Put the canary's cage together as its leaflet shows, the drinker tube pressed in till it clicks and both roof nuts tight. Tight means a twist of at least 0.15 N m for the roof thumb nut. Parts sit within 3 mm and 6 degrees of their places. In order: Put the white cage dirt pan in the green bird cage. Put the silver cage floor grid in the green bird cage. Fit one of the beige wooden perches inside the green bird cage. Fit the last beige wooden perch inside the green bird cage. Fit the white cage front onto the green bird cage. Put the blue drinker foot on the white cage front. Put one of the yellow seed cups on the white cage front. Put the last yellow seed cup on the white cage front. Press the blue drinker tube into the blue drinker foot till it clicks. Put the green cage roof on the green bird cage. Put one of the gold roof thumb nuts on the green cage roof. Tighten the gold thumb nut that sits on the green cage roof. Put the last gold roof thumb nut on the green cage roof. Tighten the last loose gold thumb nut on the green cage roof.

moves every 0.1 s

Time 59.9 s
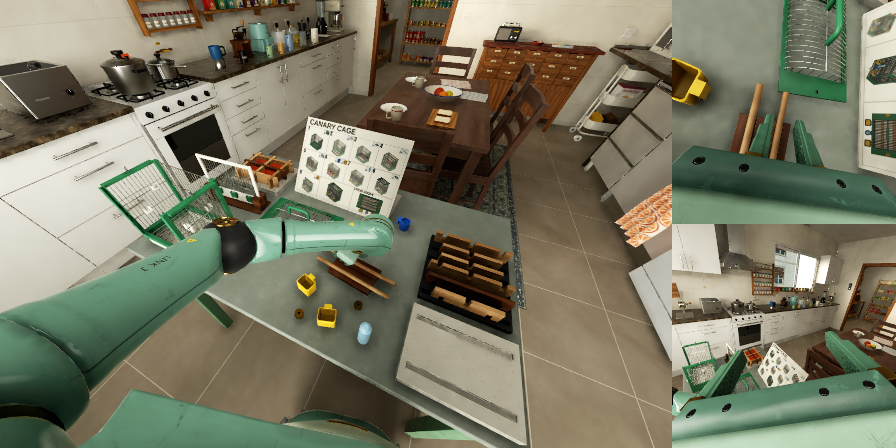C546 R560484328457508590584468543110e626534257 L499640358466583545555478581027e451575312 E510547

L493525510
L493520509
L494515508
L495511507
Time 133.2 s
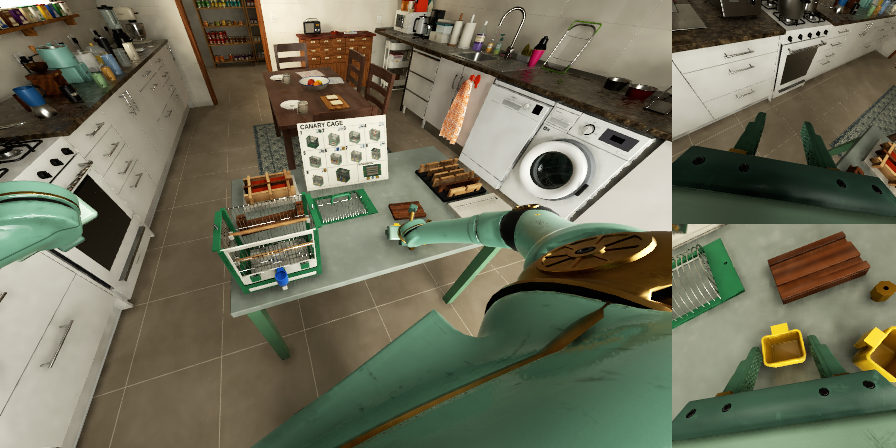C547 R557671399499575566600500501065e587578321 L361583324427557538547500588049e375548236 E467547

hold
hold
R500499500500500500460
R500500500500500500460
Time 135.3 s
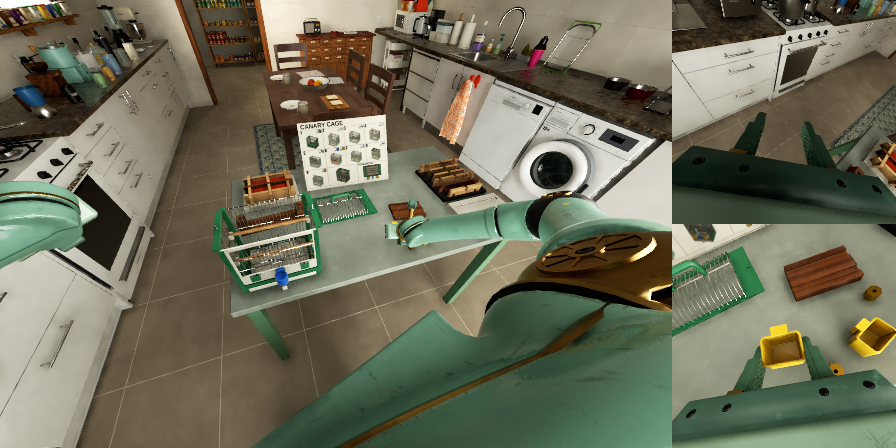C547 R550659388497574567600500504048e595569321 L361583324427557538547500588049e375548236 E467547

R464496448500495500500
R462496447500495500500
R460495448500495500500
R459495448500496500500
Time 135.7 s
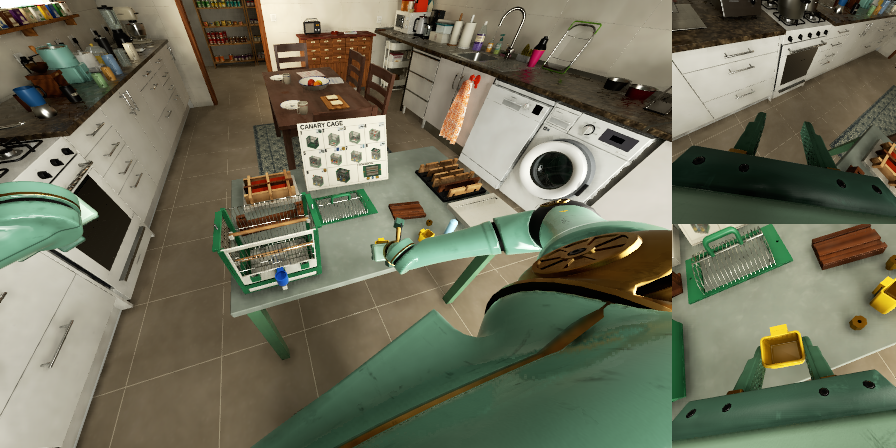C547 R534656367492574566599500512048e596572318 L361583324427557538547500588049e375548236 E467547

R457495450500496500500
R455493452500496500500
R453488455500496500500
R452483458500497500500e474528497
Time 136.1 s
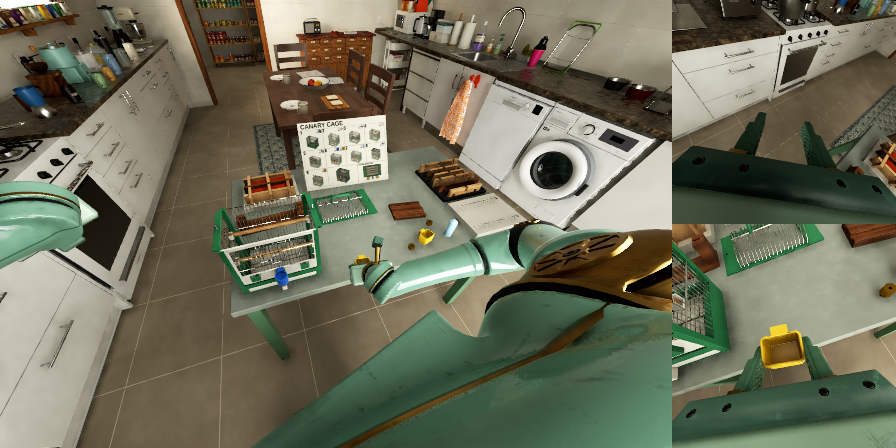C547 R515652347489574566599500517048e589582316 L361583324427557538547500588049e375548236 E467547

R451478462500497500500
R450475465501496500500
R449474467501496500500
R448474469500496500500
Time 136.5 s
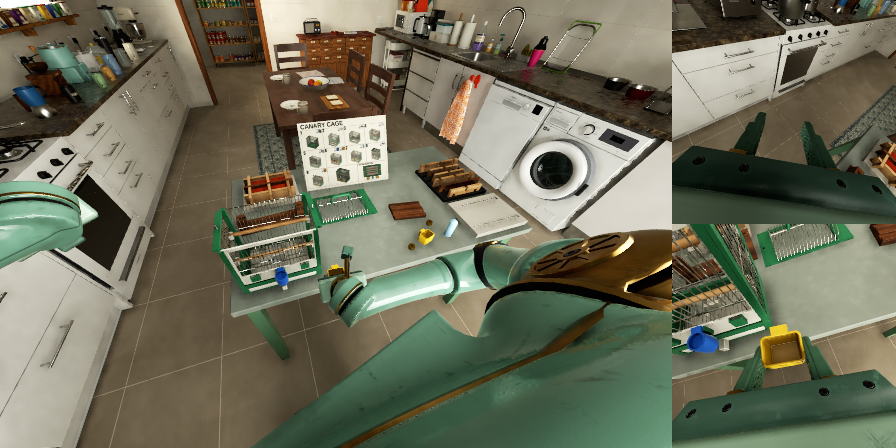C547 R497643335486574566598500521048e575595313 L361583324427557538547500588049e375548236 E467547

R445478475500496500500
R440485481
R437494490501497501500e439513494
R436501496500497501500e440503500
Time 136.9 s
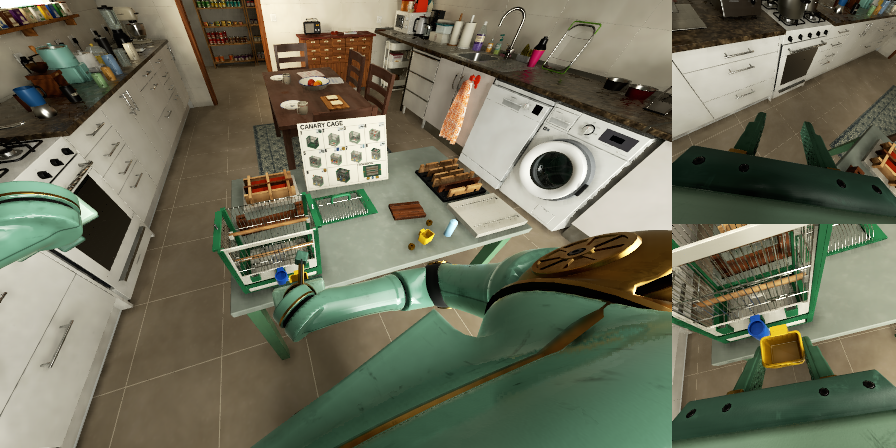C547 R469637327483574565597500526048e551605309 L361583324427557538547500588049e375548236 E467547

R438509503500497501500
R441515508
R449516510500498501500
R458514509500498501500
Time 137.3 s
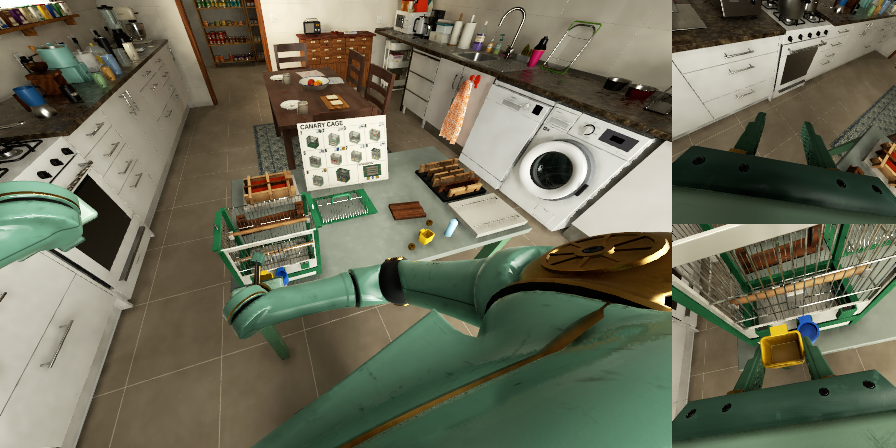C547 R446643330481574565596500528048e529602309 L362583324427557538547500588049e375548236 E467547

R470511507
R480507505
R491504504
R497501502
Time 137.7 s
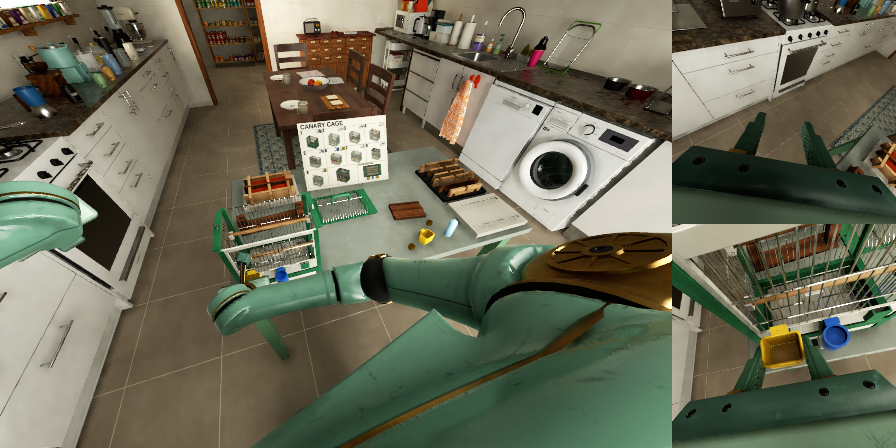C547 R438646332480574565596500529048e520599309 L361583324427557538547500588049e375548236 E467547

R501500501500499500500
R501500500
hold
hold
hold
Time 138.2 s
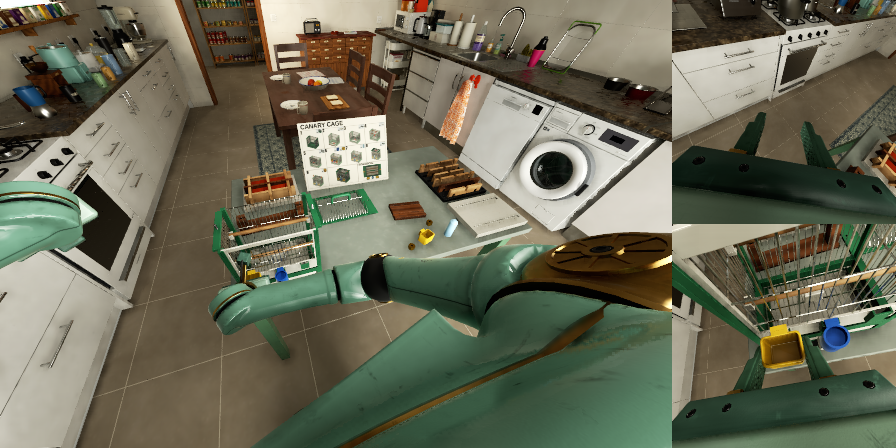C547 R438646332480574565595500530048e520599309 L361583324427557538547500588049e375548236 E467547

R499503504499500501500
R497506509
R497508509
R498506505
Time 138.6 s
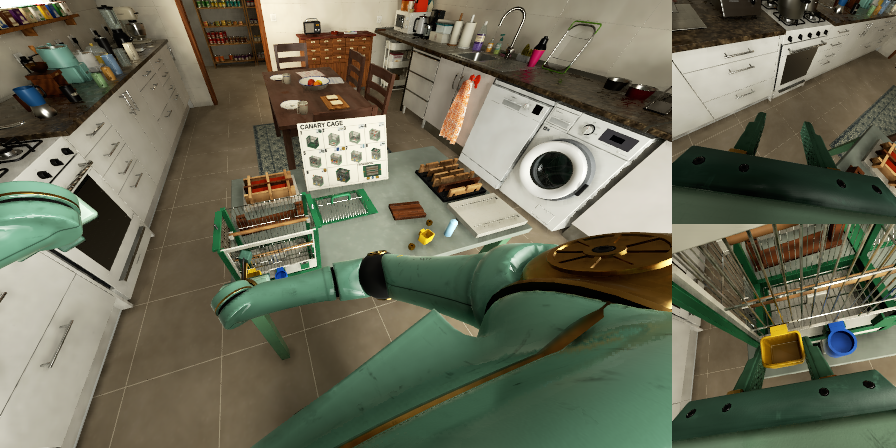C547 R437648334479574564595501530048e519598310 L361583324427557538547500588049e375548236 E467547

R500503501
hold
hold
hold
hold
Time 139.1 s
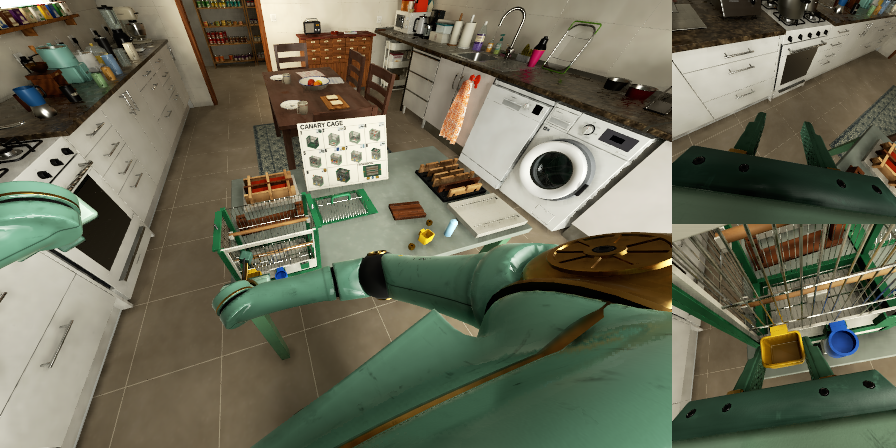C547 R437649335479574564595501530048e519598310 L361583324427557538547500588049e375548236 E467547

R500501500
R500503500
R500505500
R501505500
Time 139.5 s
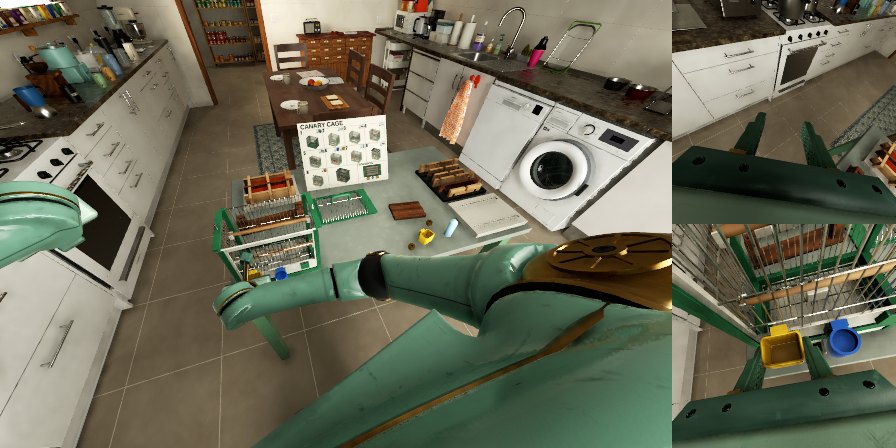C547 R437650335479574564595501530048e519598310 L361583324427557538547500588049e375548236 E467547

R500505500
R500505500
R500505500
R501505500
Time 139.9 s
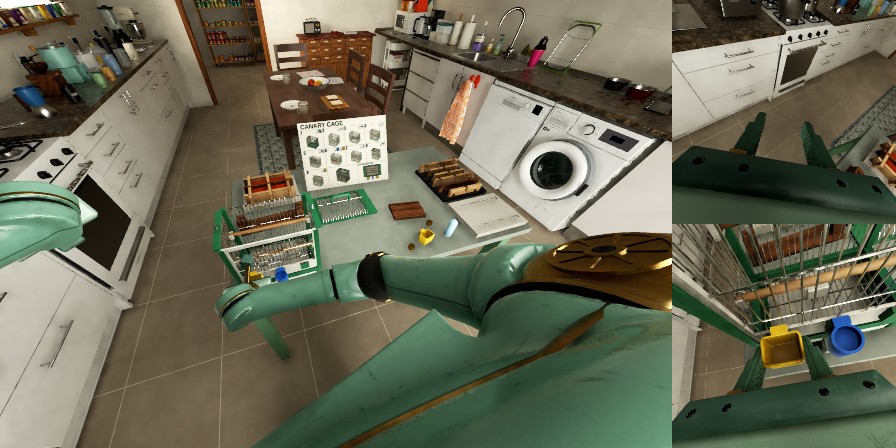C547 R437653335479574564595501530048e519598309 L361583324427557538547500588049e375548236 E467547

R501505500
R500505500
R500505500
R500505500
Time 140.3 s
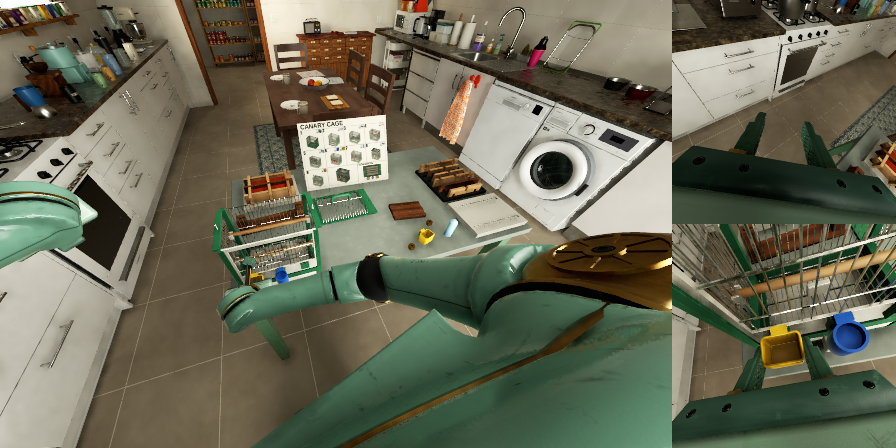C547 R437655335479574564595501530048e518598309 L361583324427557538547500588049e375548236 E467547

R500504500
hold
hold
hold
R500501500500500500515
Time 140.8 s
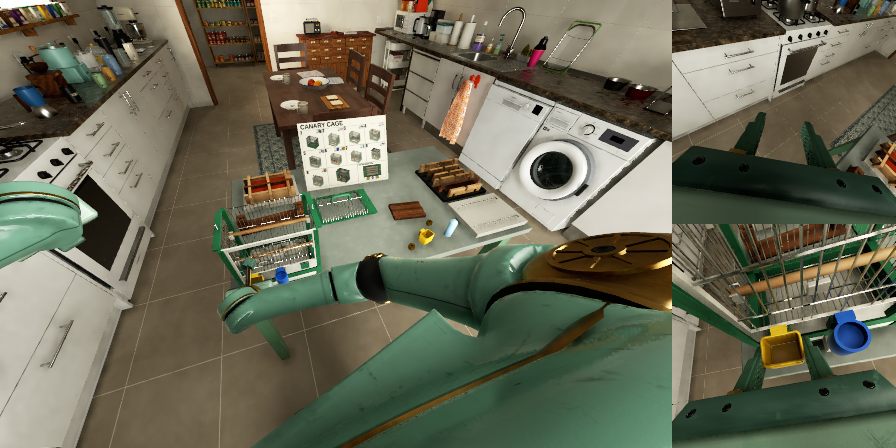C547 R437656335479574564595501530048e518598309 L361583324427557538547500588049e375548236 E467547

hold
hold
hold
R502495496
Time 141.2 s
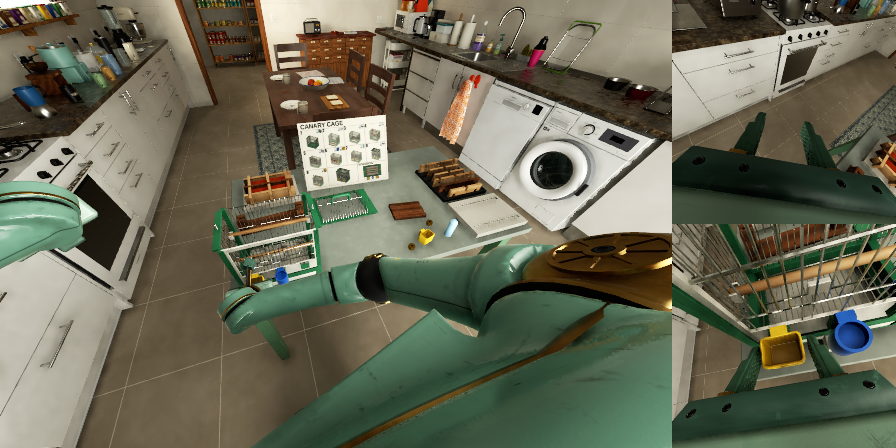C547 R437656335479574564595501530063e518598308 L361583324427557538547500588049e375548236 E467547

R504486489
R507477482500499500500
R511469478
R522468484503496501504
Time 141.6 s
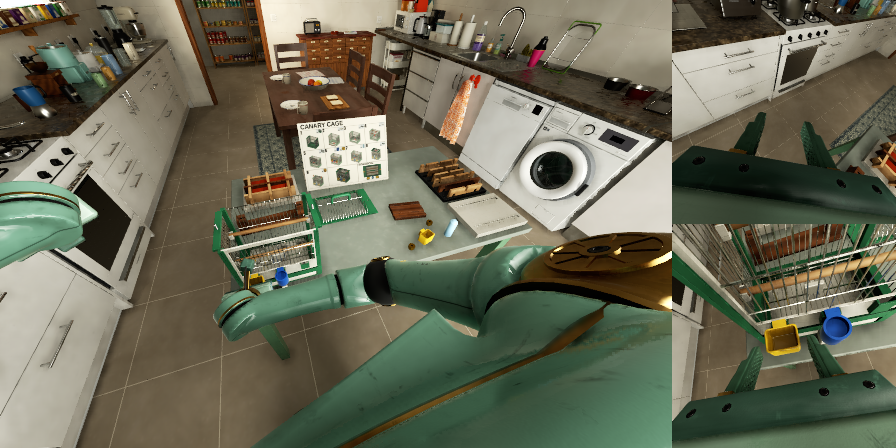C547 R440647328478574564595501531063e522600308 L361583324427557538547500588049e375548236 E467547

R539473497507489502500e549500521
R553482510509485503503e567490534
R559490518509484504500e574479536
R560495521508487503500e573472529
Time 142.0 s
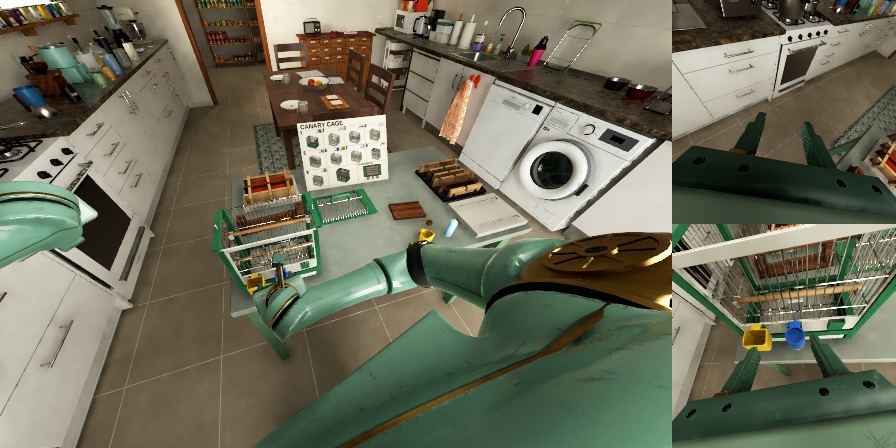C547 R459639330463565566588501548069e547597319 L361583324427557538547500588049e375548236 E467547

R561497523505492502500e569468521
R560500525503495501503e564466514
R559502527503495501500e560463509
R554502527503495501500
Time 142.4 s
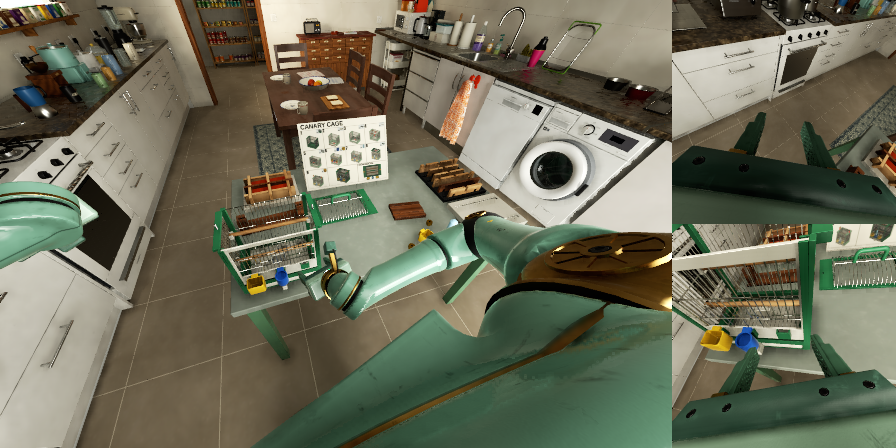C547 R484639340455560566582500557072e574583325 L361583324427557538547500588049e375548236 E467547

R547503523502496501500
R536503518502497501500
R525502513501498501500
R515501508501499501504
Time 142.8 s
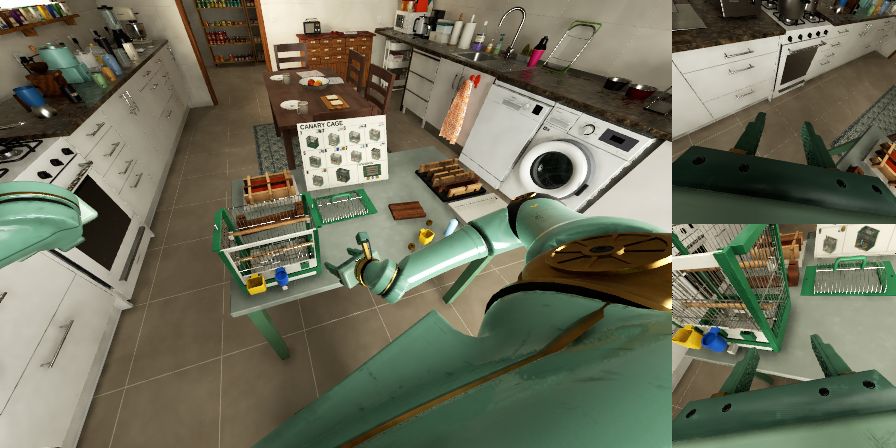C547 R499640348450558565579500561072e588572324 L361583324427557538547500588049e375548236 E467547

hold
R502500500500500500497
hold
hold
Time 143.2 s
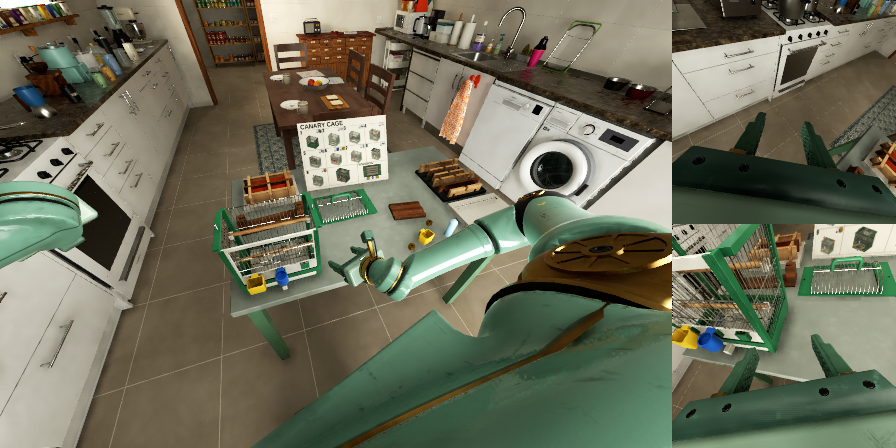C547 R501640349450558565579500561073e590571324 L361583324427557538547500588049e375548236 E467547

hold
hold
B499497500
B497490500
B495480499
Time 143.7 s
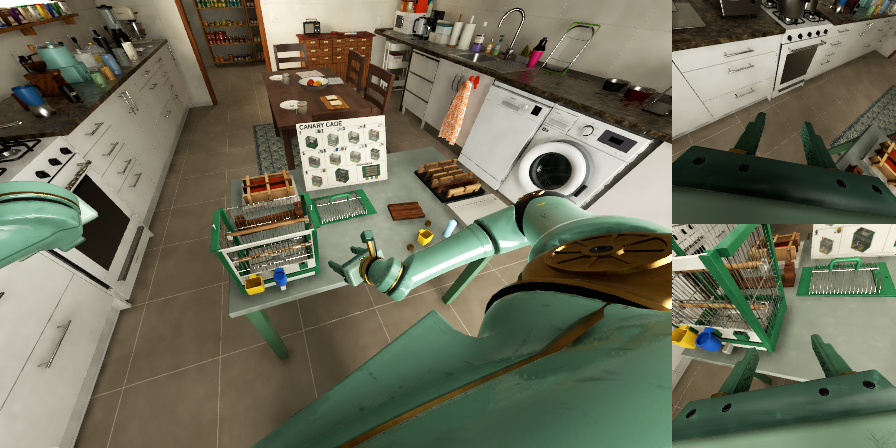C547 R501640349450558565579500561073e590571324 L362583324428558538547500588049e375548236 E467547

B493470499
B491463499
B489460499
B489461498
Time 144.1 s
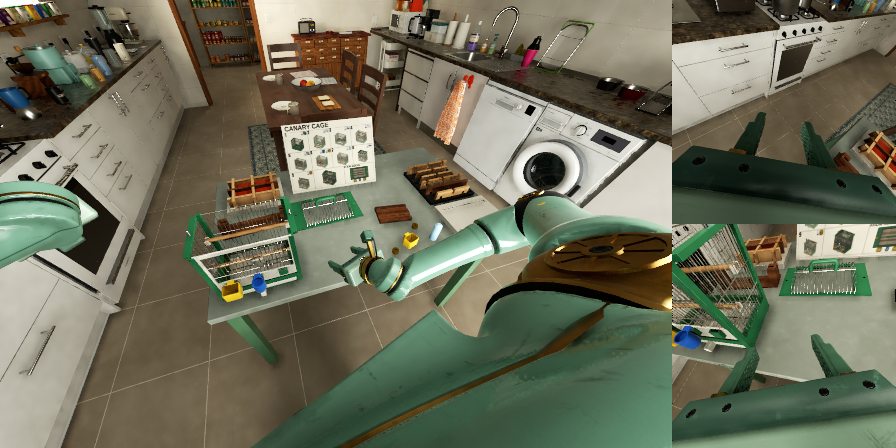C547 R501640349450558565579500561073e587571323 L361583324427557538547500588049e373548235 E467547

B490464499
B493470499
B495480499
B498491499
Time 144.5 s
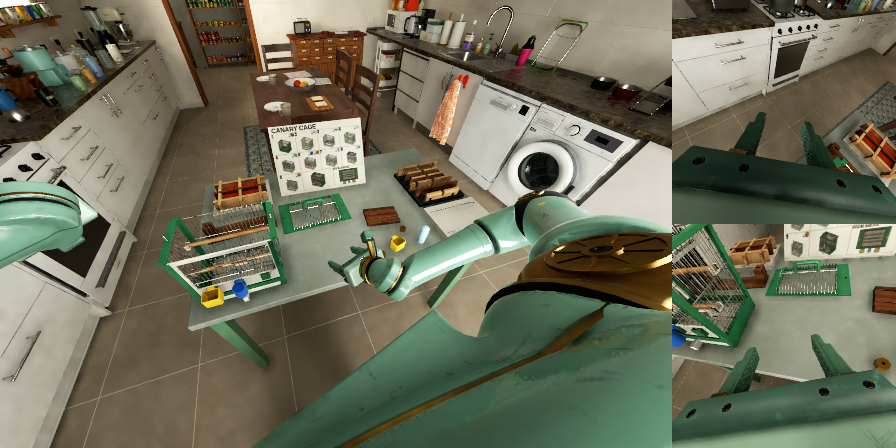C547 R500640348450558565579501561073e588571323 L361582324427557538547501588049e373548235 E467547

hold
hold
hold
hold
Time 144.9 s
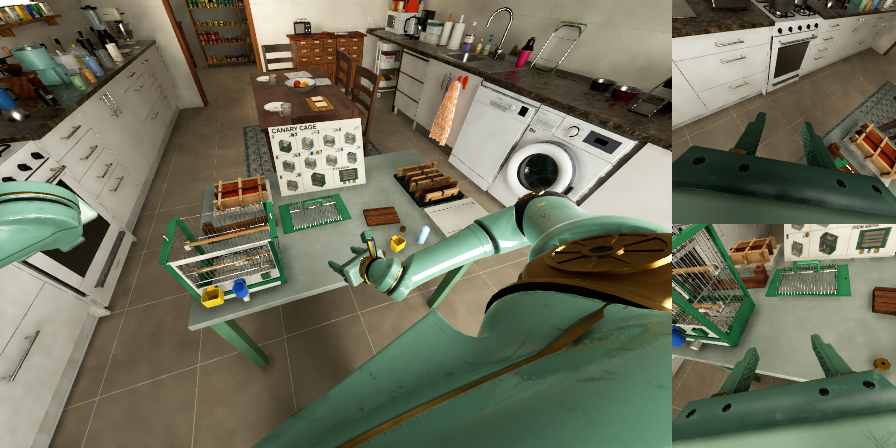C547 R501640349450558565579500561073e590571324 L361583324427557538547500588049e375548236 E467547

hold
hold
hold
hold
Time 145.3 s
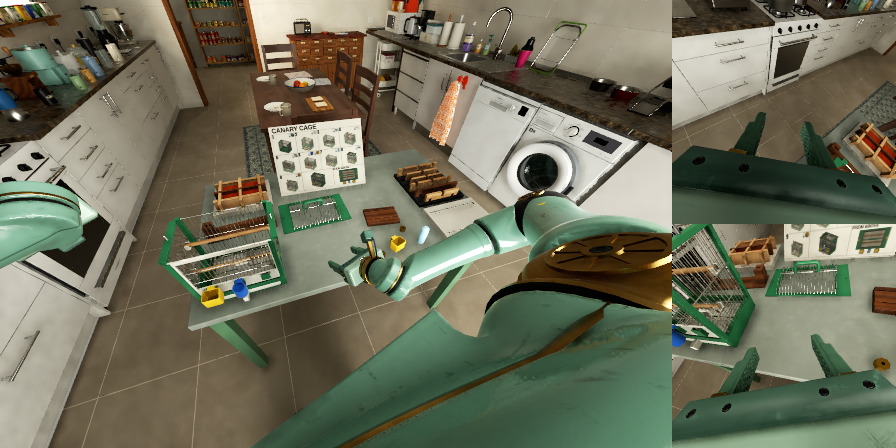C547 R501640349450558565579500561073e590571324 L362583324427557538547500588049e375548236 E467547

hold
R511503504
R524506509
R538510514
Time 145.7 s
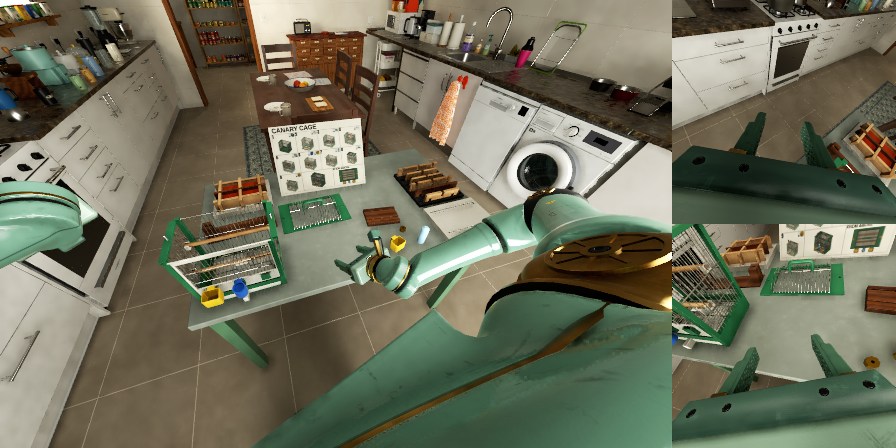C547 R507642351450558565579500561073e593569323 L361583324427557538547500588049e375548236 E467547

R548513518
R554515521
R556515521
R556515521
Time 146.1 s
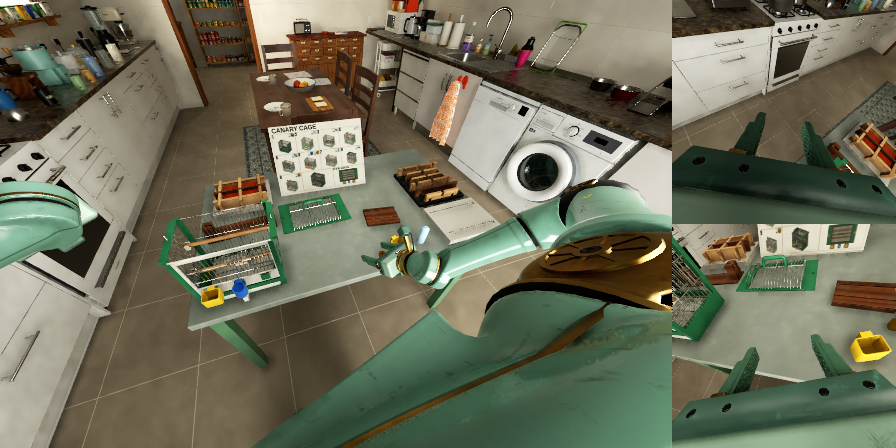C547 R526647359450558565579500561073e602561318 L361583324427557538547500588049e375548236 E467547

R557515522
R556514522501500500500
R553514520
R546513517
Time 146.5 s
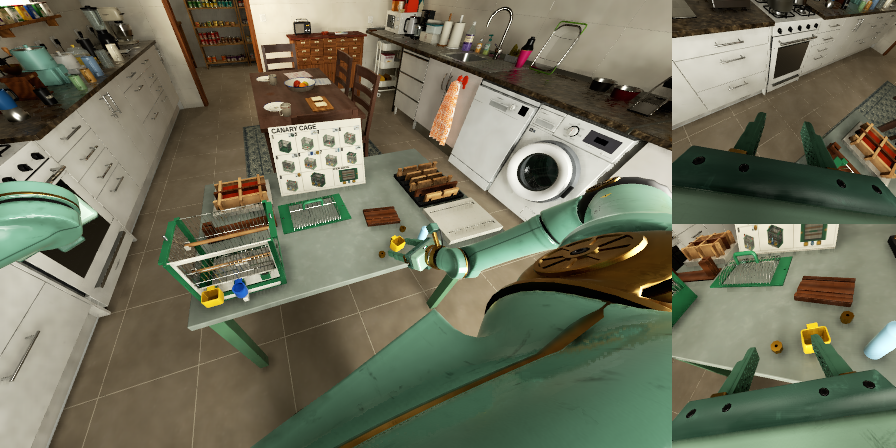C547 R552654368450557565579500561073e606558315 L361583324427557538547500588049e375548236 E467547

R538510514
R528507510
R519504507
R510503504
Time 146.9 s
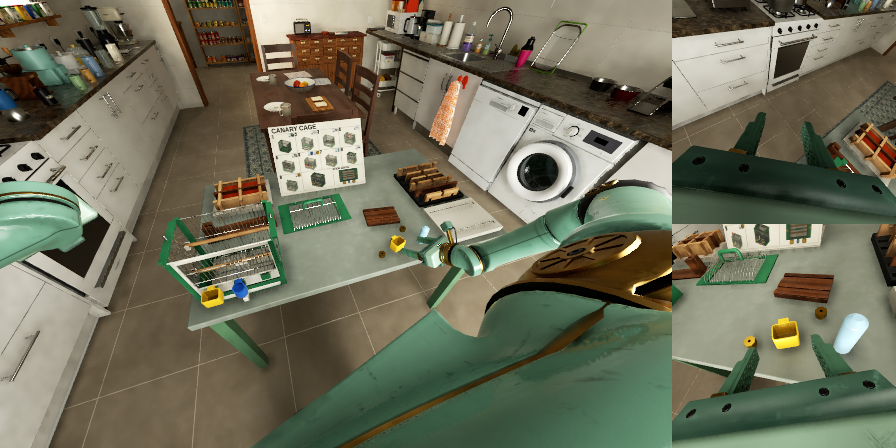C547 R562657372450557565579500561073e606559314 L361583324427557538547500588049e375548236 E467547

R503501501
hold
hold
hold
